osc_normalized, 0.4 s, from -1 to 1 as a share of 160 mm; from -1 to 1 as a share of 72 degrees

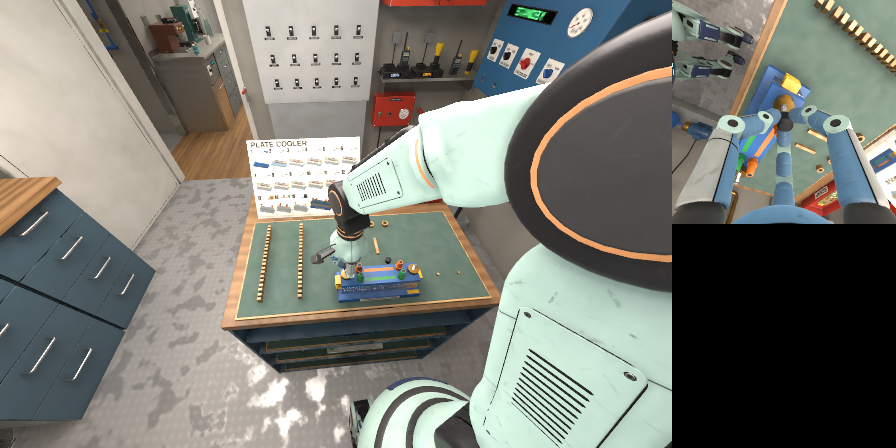R 360 148 145, 0 0 -100, 100 1 0, 13, tips 0 -13 146, 13 7 146, -14 8 146. Base. Head -5 49. Camera 46 204 680, 66 -5 -75, -8 -100 0

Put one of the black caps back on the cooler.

[-0.016, 0.006, -0.024, 0.000, 0.000, 0.000, 1.00, 0.000, 0.000, 0.000, 0.000, 0.000, 0.000, 0.000, 0.000, 0.000, 0.000, 0.000, 0.000, 0.000, 0.000]
